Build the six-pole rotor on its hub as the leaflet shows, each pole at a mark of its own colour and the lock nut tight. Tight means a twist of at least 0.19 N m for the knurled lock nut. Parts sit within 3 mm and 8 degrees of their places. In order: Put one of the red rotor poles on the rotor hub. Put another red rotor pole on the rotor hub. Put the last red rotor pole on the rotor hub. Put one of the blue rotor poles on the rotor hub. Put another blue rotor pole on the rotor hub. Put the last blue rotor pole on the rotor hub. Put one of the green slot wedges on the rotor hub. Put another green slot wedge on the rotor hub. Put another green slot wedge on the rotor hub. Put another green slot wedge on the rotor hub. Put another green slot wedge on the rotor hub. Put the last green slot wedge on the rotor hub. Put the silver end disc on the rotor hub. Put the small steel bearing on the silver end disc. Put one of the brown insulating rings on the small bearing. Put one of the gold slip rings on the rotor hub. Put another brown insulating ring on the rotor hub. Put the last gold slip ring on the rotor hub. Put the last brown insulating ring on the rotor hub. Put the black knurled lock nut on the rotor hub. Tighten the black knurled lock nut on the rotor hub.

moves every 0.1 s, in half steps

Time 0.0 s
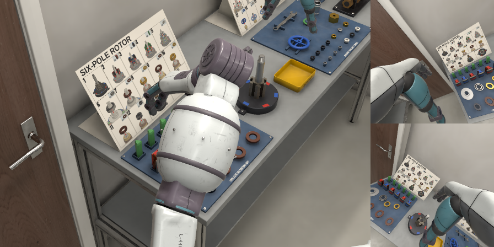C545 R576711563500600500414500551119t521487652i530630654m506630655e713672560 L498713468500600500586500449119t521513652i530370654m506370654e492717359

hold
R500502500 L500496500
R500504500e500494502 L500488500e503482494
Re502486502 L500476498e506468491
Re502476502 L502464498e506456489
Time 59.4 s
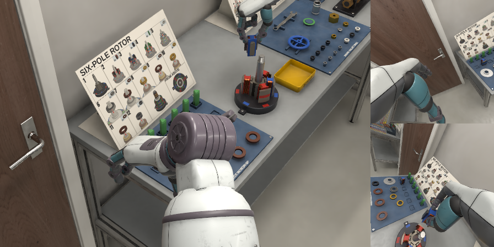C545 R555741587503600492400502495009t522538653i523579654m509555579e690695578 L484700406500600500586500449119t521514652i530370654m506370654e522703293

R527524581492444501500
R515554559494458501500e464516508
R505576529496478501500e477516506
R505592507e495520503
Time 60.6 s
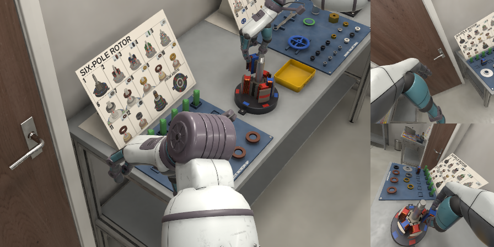C545 R559770598504599489406500466009t521538653i523579654m509555579e685704580 L484700406500600500586500449119t521514652i530370654m506370654e522703294

R500500500
R502504498502502502500
R504508499503502505500
R507508497503502507500
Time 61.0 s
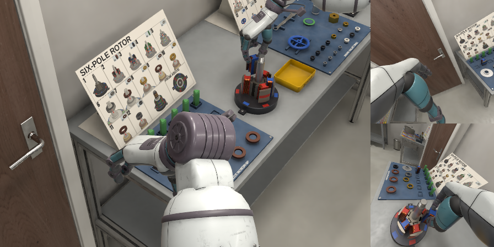C545 R559772598503599490406499467009t521538653i523579654m509555579e687704580 L484700406500600500586500449119t521514652i530370654m506370654e522703294

R507508495
R505508493
R503508496
R500508498
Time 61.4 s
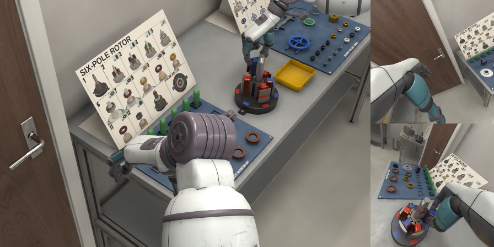C545 R560774597501600490406498467009t521538653i523579654m509555579e689705579 L484700406500600500586500449119t521514652i530370654m506370654e522703294

R500510500
R500510500
R502510500
R502506500
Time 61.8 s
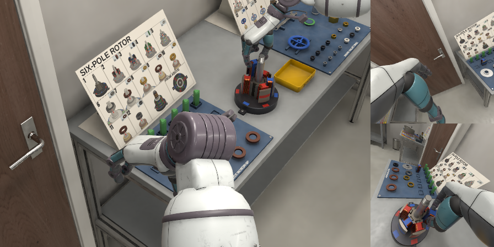C545 R560776597501600490406498467009t521538653i523579654m509555579e689706580 L484700406500600500586500449119t521514652i530370654m506370654e522703294

hold
hold
hold
R500514498
R500530498
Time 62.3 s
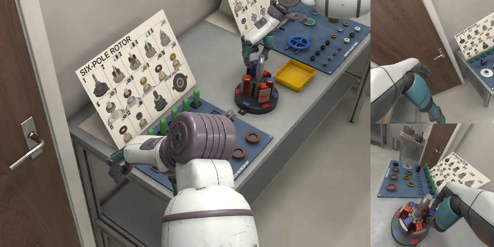C545 R560777597501600490406497467009t521538653i523579654m509555579e689706580 L484700406500600500586500449119t521514652i530370654m506370654e522703294

R500540498e494502501
R500538500
R500528500
R502524498t502515496i502484495
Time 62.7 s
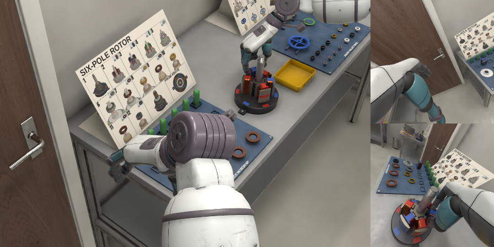C545 R560785597501600490406498467009t521538652i523579654m509555579e687707580 L484700406500600500586500449119t521514652i530370654m506370654e522703293

R500510498t501505499i501494499
R500508498t501500500i500501500
Rt501499500
Rt501499500
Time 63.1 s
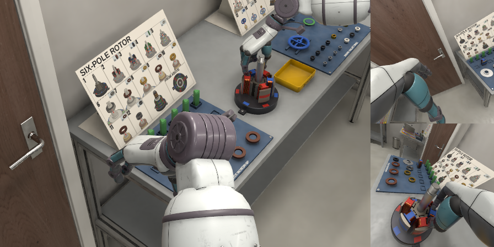C545 R560787597501600490406497467011t520537653i523581655m509555579e687708580 L484700406500600500586500449119t521514652i530370654m506370654e522703293

Rt501498500i500500499
Rt502496500i500502500
R503500496t502495500i500504500
Rt502495500
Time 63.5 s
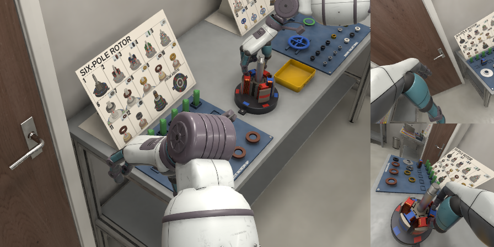C545 R560787597501600490406497467012t520536652i523582654m509555579e687708580 L484700406500600500586500449119t521514652i530370654m506370654e522703293

Rt502494500
Ri499504500
Rt502493501
R503484496t503493502
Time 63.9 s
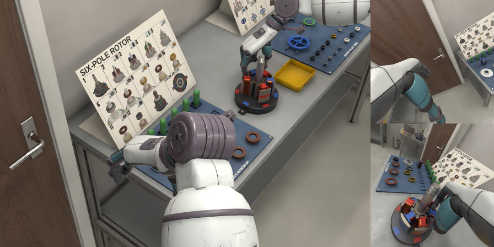C545 R560787597501600490406497467013t520536651i523583654m509555579e687708580 L484700406500600500586500449119t521514652i530370654m506370654e522703293

R502456498t503492502i499504501
R504418499
R504388499t503496501i500499500e517472497
R500368498t499501500i500497500m500499503e511466496
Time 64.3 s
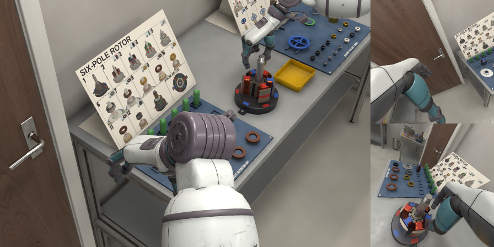C545 R561773597500600491406497467023t523528653i522587655m509555579e689705579 L484700406500600500586500449119t521514652i530370654m506370654e522703293

R495366493500498500500t498503500i500498500m500500507e503468494
R474388473502492502500m500500507e486470500
R443432440506484503500m500500508e459474505
R417472411506480503500m500501505e436476508
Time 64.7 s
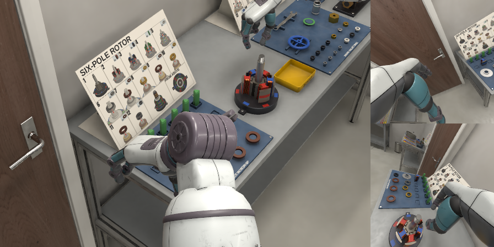C545 R556752592499600492407496463019t521531653i523585655m509555587e687699579 L484700406500600500586500449119t521514652i530370654m506370654e522703293

R405498399506482503500m500500503e426480508
R405514399506484503500t500499500i500501500m500500503e424482506
R409520400505484505500e424486504
R411522400505484505500m500500502e421488501
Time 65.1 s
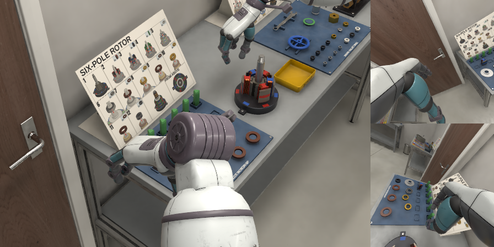C545 R538753572498600496413496451020t521530653i523586655m509555591e672695580 L484700406500600500586500449119t521514652i530370654m506370654e522703293

R411524400505486505500m500500502e411494500
R407524400505484505500e404490494
R405524399505484505500e400492492
R405526401505482505500e395492487
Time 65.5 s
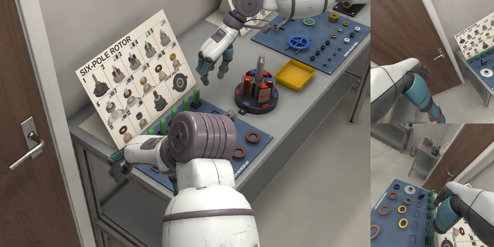C545 R520757552496600500419496442020t521530653i523586655m509554593e653693579 L484700406500600500586500449119t521514652i530370654m506370654e522703294

R407532402507480505500e394500481
R411538402509478506500e390506476
R414544405509478506500e391514472
R417554411507480505500e396520469
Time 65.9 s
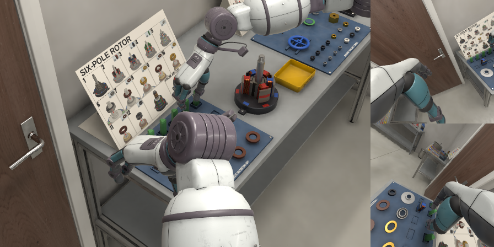C545 R502764532493600504428498431020t521530653i523586655m509554593e630694574 L484700406500600500586500449119t521514652i530370654m506370654e522703294

R424574419506484503500e400528465
R442582436504488503500e420532471
R462576459504492503500e450538482
R484558483504494503500e475532492
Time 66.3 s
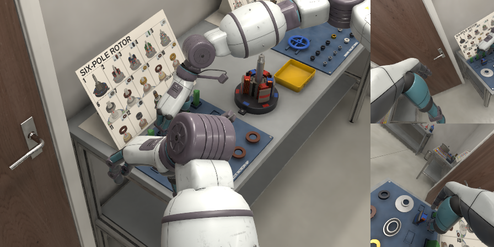C545 R489779519492599507435500424020t521530653i523586655m509555593e614700568 L484701406500600500586500449119t521514652i530370654m506370654e522703294

R497530495
hold
hold
hold
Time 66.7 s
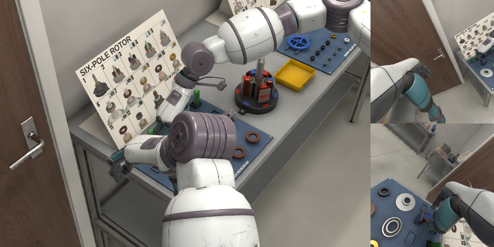C545 R489783518490599508436500423020t521530653i523586655m509555593e613702568 L484700406500600500586500449119t521514652i530370654m506370654e522703294

R498526502
R496548501t500502500i500498500
R498556500t500505500i500495500e490524496
R498538502t500509500i501492500
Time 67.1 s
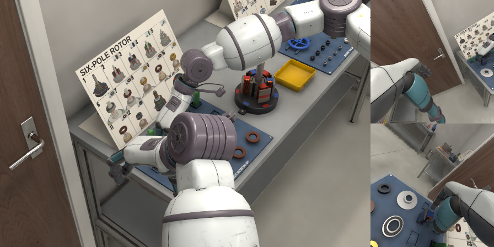C545 R488790518491599508436500423017t521532653i523584655m509555593e611706567 L484700406500600500586500449119t521514652i530370654m506370654e522703293

R500520500500502500500t500510500i501490500
R502512498t500502499i500497499m500500499
Rt502509497i502490497m500500497
R500504500t503518494i503482494m500499496
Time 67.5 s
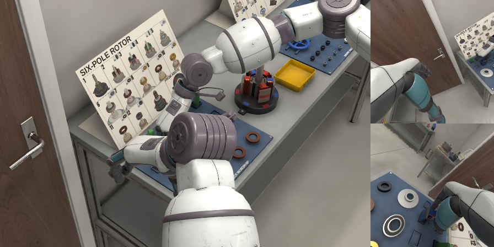C545 R488793518491599508435500424011t521536653i523579655m509555592e611707567 L484700406500600500586500449119t521514652i530370654m506370654e522703293

Rt503522493i504479493m500500496
Rt503522493i504478492m500500496
Rm500500496
Ri503478493m500500496
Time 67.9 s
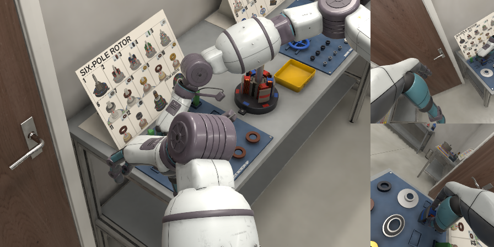C545 R488793518491599508435500424009t521537653i525578654m509554587e611707567 L484700406500600500586500449119t521514652i530370654m506370654e522703293

Rm500500496
hold
Rm500500496
R500496500
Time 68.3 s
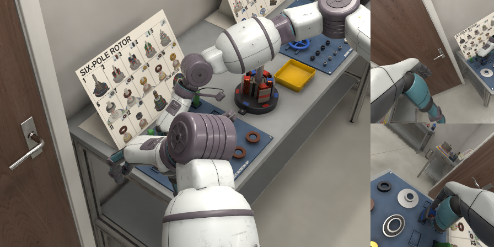C545 R488793518491599508435500424009t521538653i524579655m509555582e611707567 L484700406500600500586500449119t521514652i530370654m506370654e522703293

R500486498
R500464500m500501498
R500430500e512468504
R503400505500506500500e519446505
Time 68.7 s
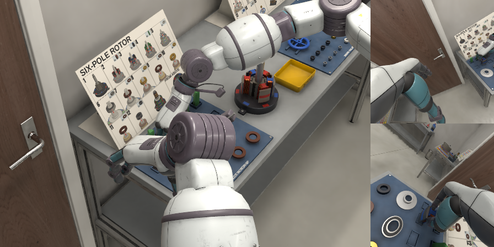C545 R488787518491599508435500424009t521537653i524579655m509555579e612704568 L484700406500600500586500449119t521514652i530370654m506370654e522703293

R507376505498516500500e526424504
R523374520498526500500e549414510
R552392543498534500500e576418519 Le500498498
R571426560496546497500e594426521
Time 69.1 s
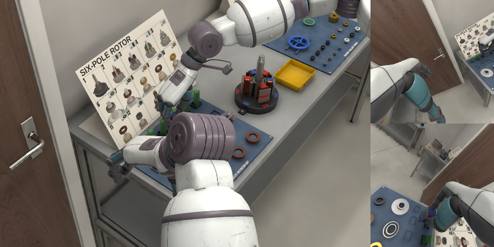C545 R493764522492599508424499435009t521538653i524579655m509556579e621689570 L484700406500600500586500449119t521514652i530370654m506370654e522703293

R571452560496558497500e591422513
R571472560496566497500e585420504
R580480568498568498500e595454512
R592486580498568498500e610492522
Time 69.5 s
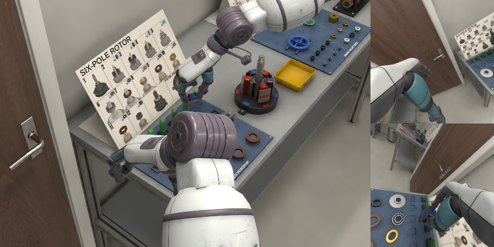C545 R508757536497600508404499472009t521538653i524579655m509556579e640675573 L484700406500600500586500449119t521514652i530370654m506370654e522703293

R601492589500564498500t504522493e613532529
R604492594502560498500
R606496592503560496500
R605494588503560496500e601540513
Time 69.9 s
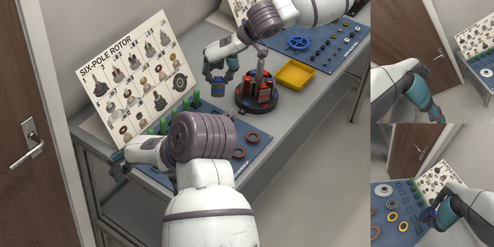C545 R529756554501600508401500515009t522537653i524578655m509556579e663681577 L484700406500600500586500449119t521514652i530370654m506370654e522703293

R603492588503560496500
R600498585505560497500
R587502577505560497500
R573520565505552497500e537514498
